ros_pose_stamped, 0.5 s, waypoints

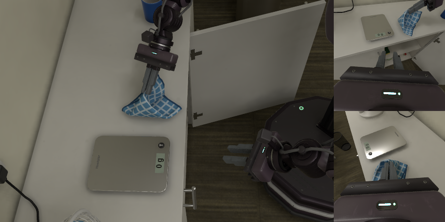R 556 -375 829, 72 30 -62, 39 -92 1, 2. L 543 -59 853, 30 -76 -58, -93 -37 0, 21. Camera 898 213 1734, -31 -45 -84, -75 66 -8
right_pose: {position: {x: 0.5556, y: -0.3752, z: 0.8294}, orientation: {x: -0.882, y: -0.179, z: -0.427, w: 0.084}}
right_gripper: {position: 0.0022}
left_pose: {position: {x: 0.5426, y: -0.0593, z: 0.8532}, orientation: {x: 0.735, y: -0.499, z: 0.381, w: 0.257}}
left_gripper: {position: 0.0209}

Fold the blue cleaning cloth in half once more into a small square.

right_pose: {position: {x: 0.5621, y: -0.3512, z: 0.8034}, orientation: {x: -0.894, y: -0.089, z: -0.437, w: 0.041}}
right_gripper: {position: 0.0000}
left_pose: {position: {x: 0.5428, y: -0.0593, z: 0.8530}, orientation: {x: 0.735, y: -0.499, z: 0.381, w: 0.257}}
